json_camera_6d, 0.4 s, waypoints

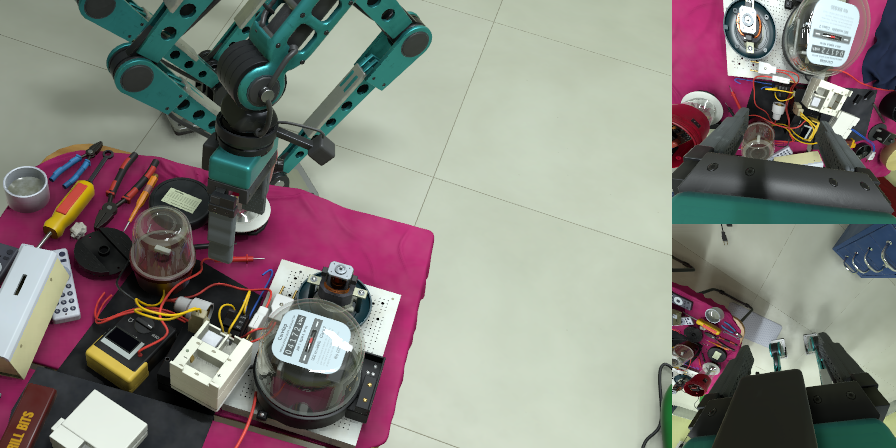R -534 -486 1261, -12 65 75, -44 -72 55, 94. L -119 2 1139, -13 78 62, -30 56 -77, 94. Camera 1065, 12 -65 -75
{"right": {"position": [-0.534, -0.486, 1.261], "rotation": [-0.893, 0.264, -0.365, -0.435, -0.716, 0.546], "gripper": 0.094}, "left": {"position": [-0.119, 0.002, 1.139], "rotation": [0.943, 0.290, -0.160, -0.303, 0.559, -0.772], "gripper": 0.094}}

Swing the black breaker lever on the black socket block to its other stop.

{"done": true}
